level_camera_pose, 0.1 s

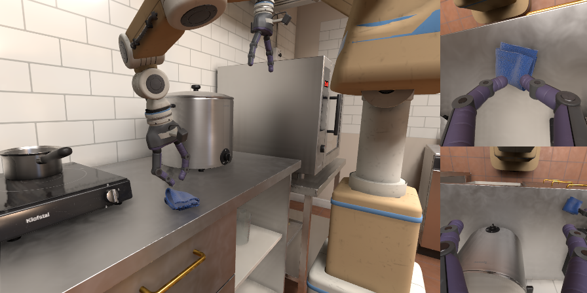R 132 -137 805, 0 100 0, -58 0 -82, 126, tips 0 -74 146, 0 74 147. L -109 178 589, 19 96 20, -66 28 -70, 15, tips 0 16 146, 0 -15 146. Camera 1159, 0 16 99, 100 -1 0
R533466451500600500442500418126t500500500i500500500 L473544397519596520434528430015t500500500i500500500

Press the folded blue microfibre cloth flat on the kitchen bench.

L475544401510599510432515428000t500493497i500511495
